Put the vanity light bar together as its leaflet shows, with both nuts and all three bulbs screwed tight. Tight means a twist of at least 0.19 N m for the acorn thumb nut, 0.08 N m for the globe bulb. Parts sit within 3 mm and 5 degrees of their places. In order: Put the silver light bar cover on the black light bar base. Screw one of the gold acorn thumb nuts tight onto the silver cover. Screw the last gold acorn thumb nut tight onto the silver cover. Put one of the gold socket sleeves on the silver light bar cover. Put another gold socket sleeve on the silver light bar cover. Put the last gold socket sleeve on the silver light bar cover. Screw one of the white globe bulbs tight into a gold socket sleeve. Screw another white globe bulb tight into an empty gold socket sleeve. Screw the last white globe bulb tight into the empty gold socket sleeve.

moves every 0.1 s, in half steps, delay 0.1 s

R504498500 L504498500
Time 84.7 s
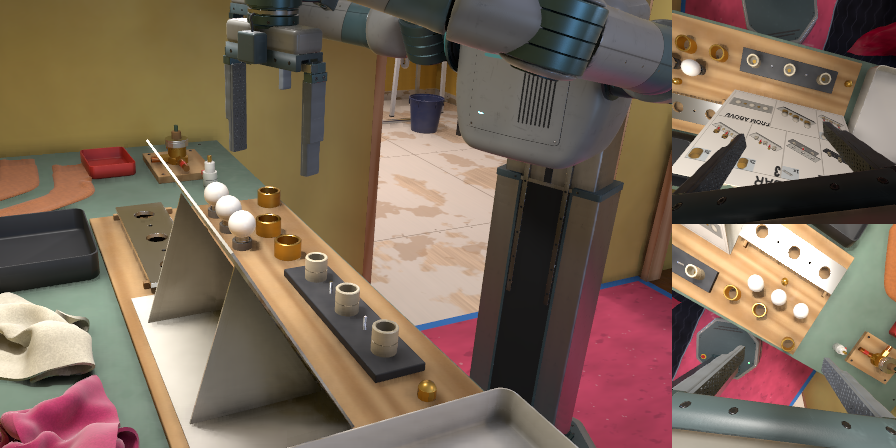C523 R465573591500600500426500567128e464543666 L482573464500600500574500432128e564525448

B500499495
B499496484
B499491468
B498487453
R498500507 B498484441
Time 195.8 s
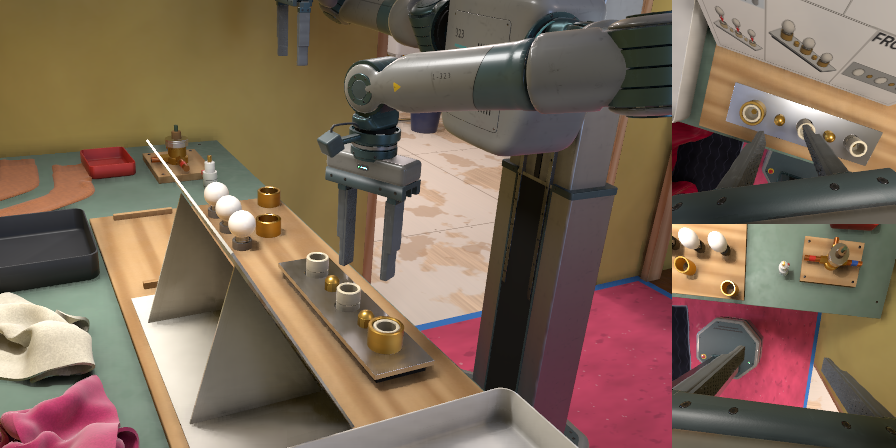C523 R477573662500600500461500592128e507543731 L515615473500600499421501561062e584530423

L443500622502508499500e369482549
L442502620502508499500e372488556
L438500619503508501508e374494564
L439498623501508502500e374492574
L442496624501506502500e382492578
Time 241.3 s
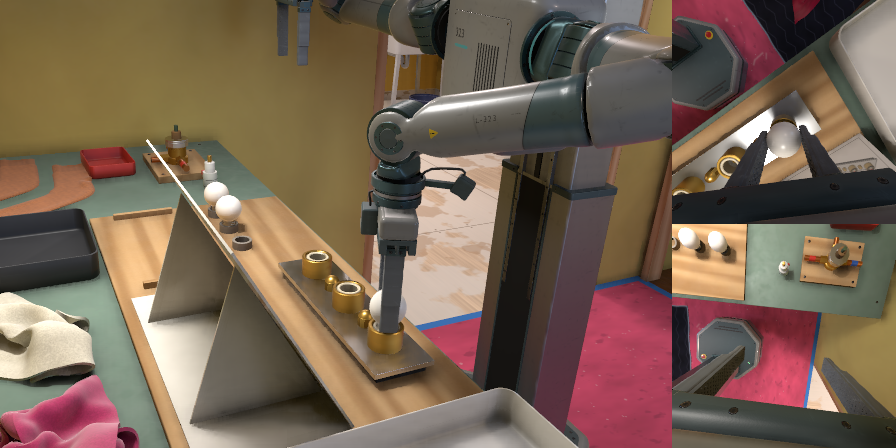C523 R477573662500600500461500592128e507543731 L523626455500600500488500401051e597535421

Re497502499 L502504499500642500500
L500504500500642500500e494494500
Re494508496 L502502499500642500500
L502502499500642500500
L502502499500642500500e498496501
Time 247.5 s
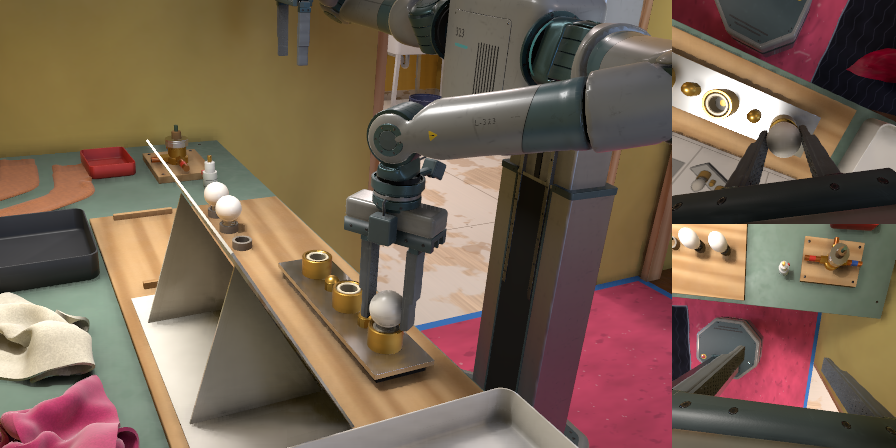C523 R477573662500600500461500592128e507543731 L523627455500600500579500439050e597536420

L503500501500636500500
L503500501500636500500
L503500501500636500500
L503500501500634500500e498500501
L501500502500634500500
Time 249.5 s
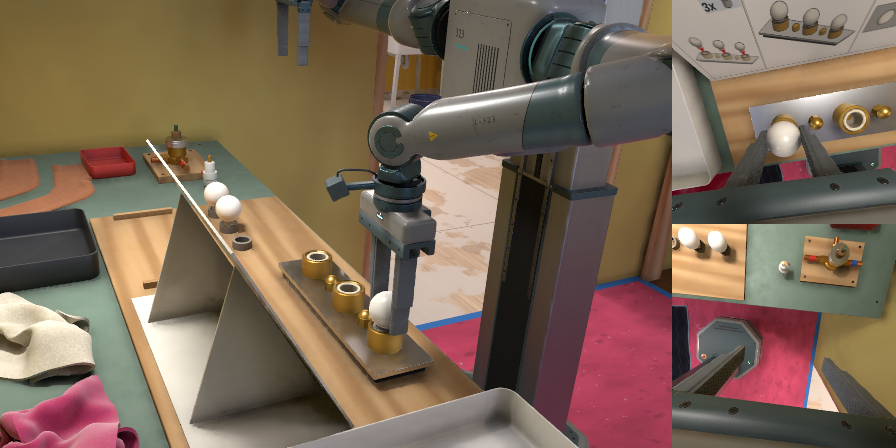C523 R477573662500600500461500592128e507543731 L524627455501600500464500593051e597534421

hold
hold
hold
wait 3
L503498501500504500514
L503498501500504500511
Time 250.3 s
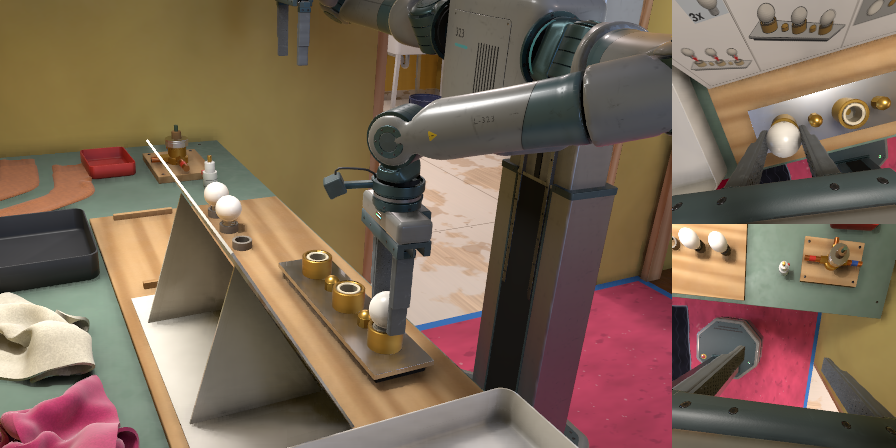C523 R477573662500600500461500592128e507543731 L523627455500600500469500595051e597533421

hold
hold
L502498499
L502490499500494500500
L503476501500488500500
L500448504501482502500
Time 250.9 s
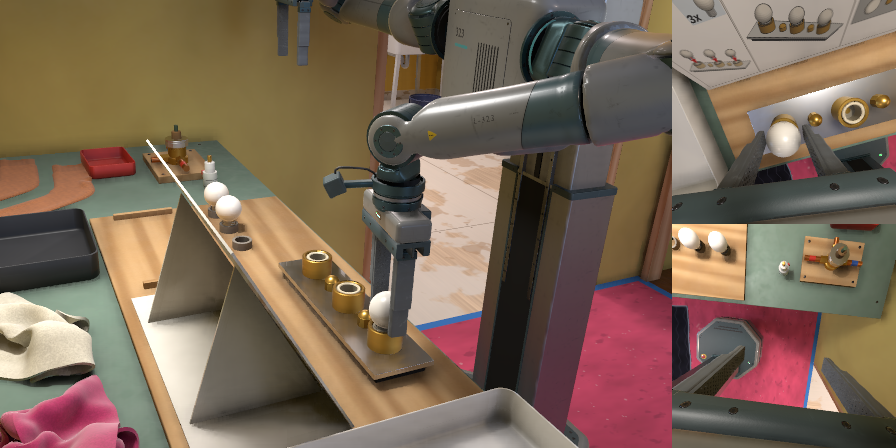C523 R477573662500600500461500592128e507543731 L523627455500600500470500595061e597533421

L496426508500478500500
L485414523500476500500
L475418541500476500500
L458438565500476500500
L444460585500476500500
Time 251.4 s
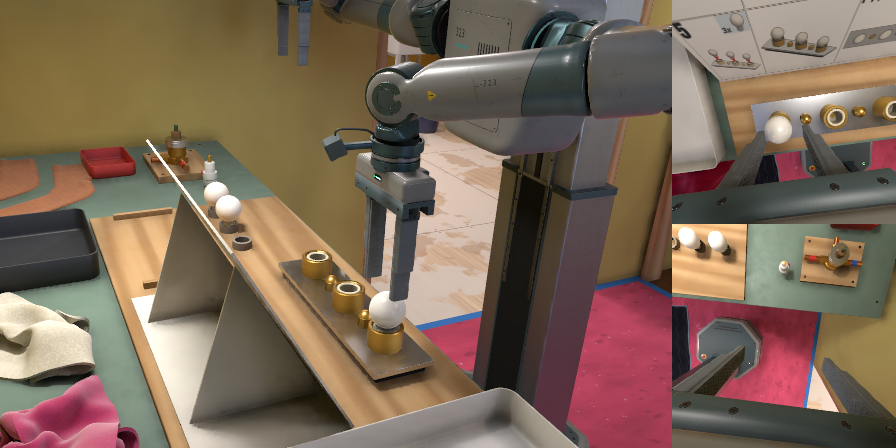C523 R477573662500600500461500592128e507543731 L521613458500600500456500590061e596528421

L438478602500476500500e381462531
L433488612500476500500e372462539
L430492616500476500500e368466547
L428496616500476500500e365472556
L425496615503476501500e370480563
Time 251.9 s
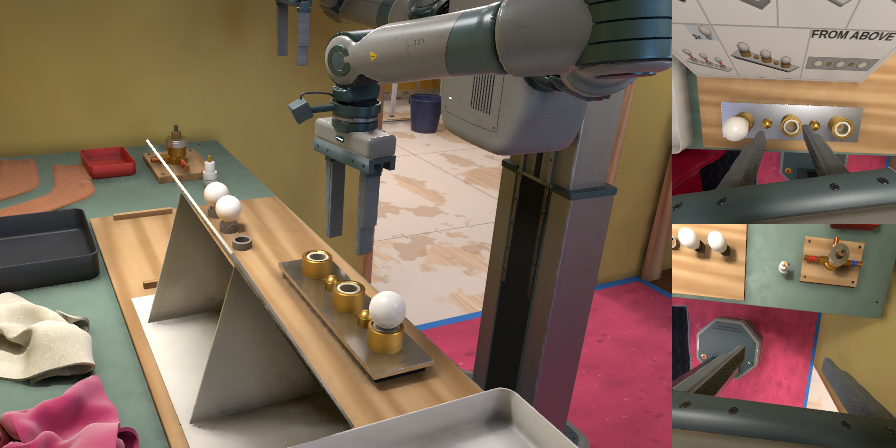C523 R477573662500600500461500592128e507543731 L508608479500600499440501580061e573520428

L425496615503476501509e375482570
L427496613503476501500e382486574
L428498612501476502500e386490578
L427498614501476502500e389494586
L428500616501476502500e394494593
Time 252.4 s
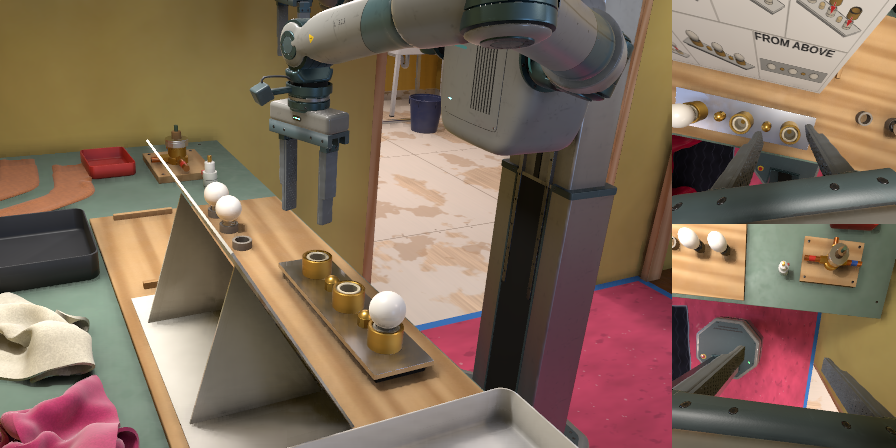C523 R477573662500600500461500592128e507543731 L491607503501600500427501568070e546516443

L429498618501476502500
L429496618501476502500
L429496614501476502500e412504603
L428498612501476502500e419508605
L426504611501476502500e424510611
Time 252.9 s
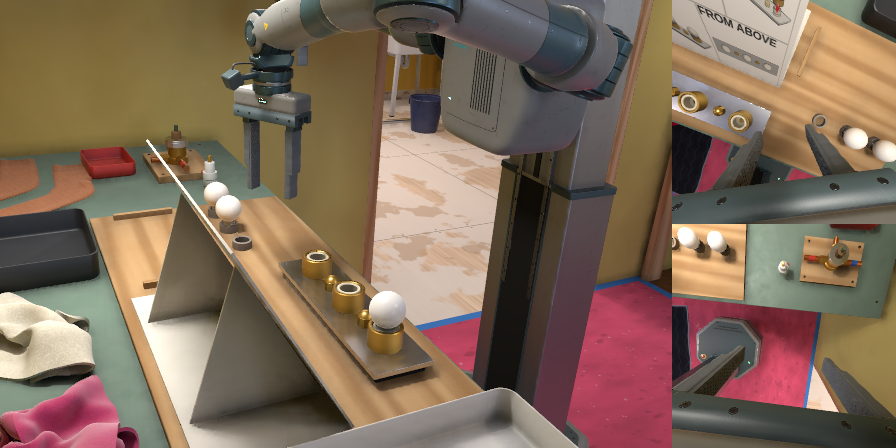C523 R477573662500600500461500592128e507543731 L475607528501600499416501554070e524515464

L425508613501476502500e428516616
L425516613501476502500e433524619
L430522609501476502500e439534617
L441536594501476502500e449542604
L455546574501478502500e461544585
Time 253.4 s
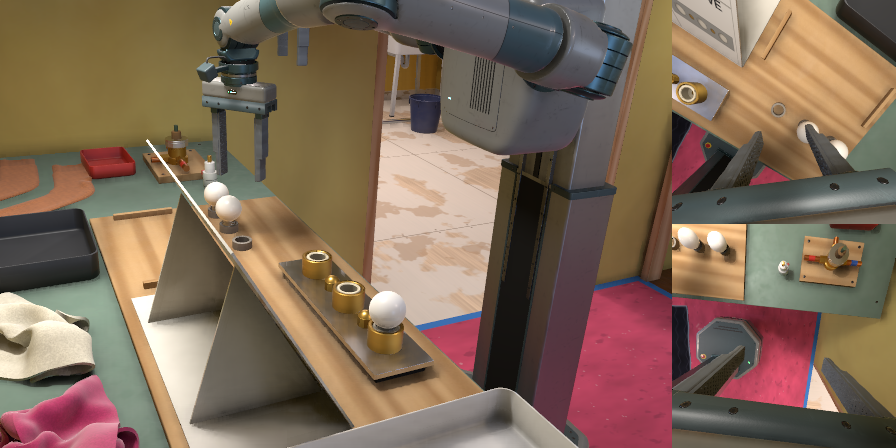C523 R477573662500600500461500592128e507543731 L459610552501600499407501538070e509518488

L472544546501480504500
L487536522501482504500
L498520505
L503508501501494502500
hold
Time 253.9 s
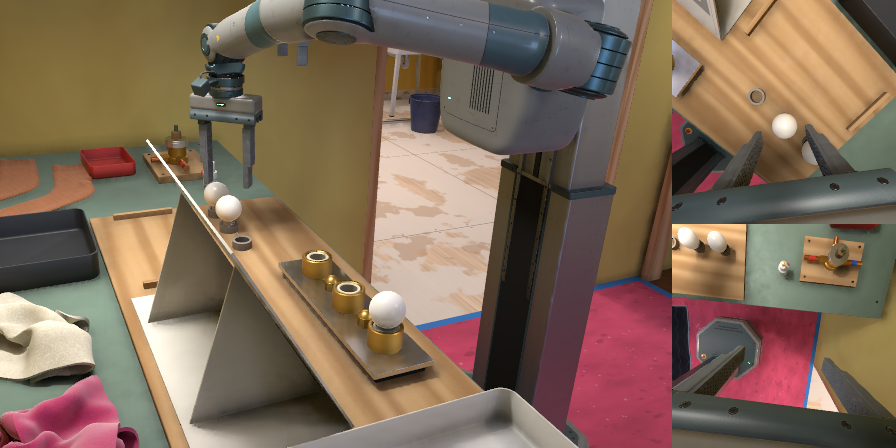C523 R477573662500600500461500592128e507543731 L452618563500600500403500524070e504525500

hold
hold
hold
L502508499
L502520499
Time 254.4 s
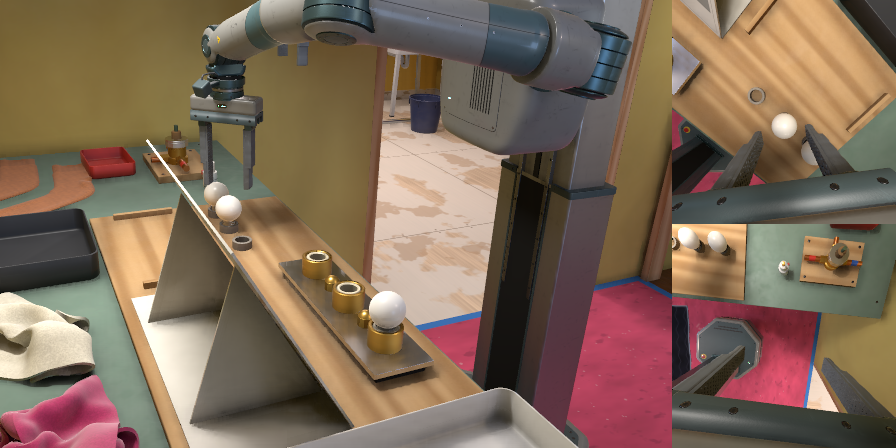C523 R477573662500600500461500592128e507543731 L452618563500600500403500523070e504525500

L502542499
L500558500e492536512
L502568499
L502564499
L504550499
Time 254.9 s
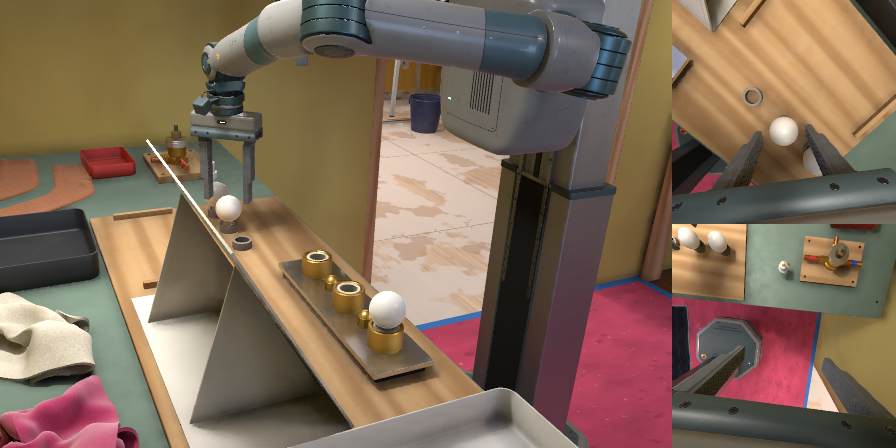C523 R477573662500600500461500592128e507543731 L452627563500600500403500523070e503530501

L504538499
hold
hold
L502500499
L502498499500500500478
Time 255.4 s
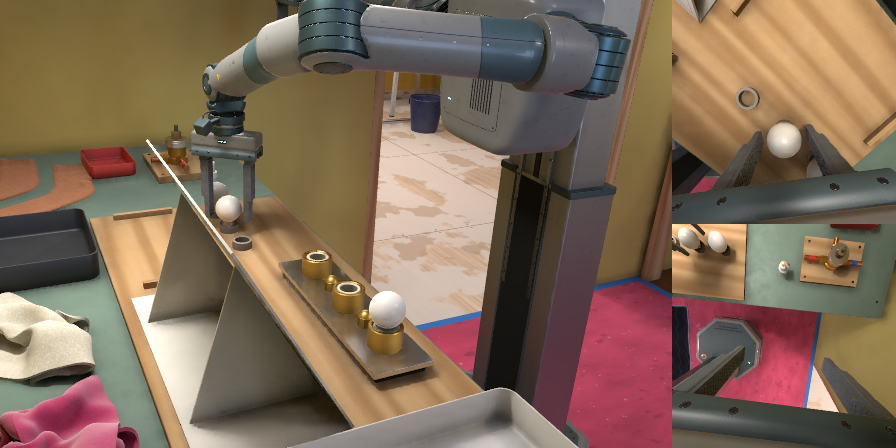C523 R477573662500600500461500592128e507543731 L452635563500600500403500523070e502536501

hold
hold
hold
hold
L504490500500500500497
L504482500
